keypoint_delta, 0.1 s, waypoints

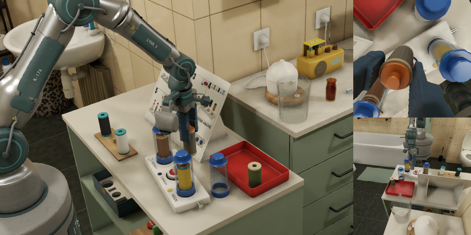R -57 867 1373, -1 100 0, -45 0 -89, 40. Base. Camera 1838, -5 50 86, 100 10 0

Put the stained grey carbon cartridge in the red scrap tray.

R599510502485500464521500534 B500501500
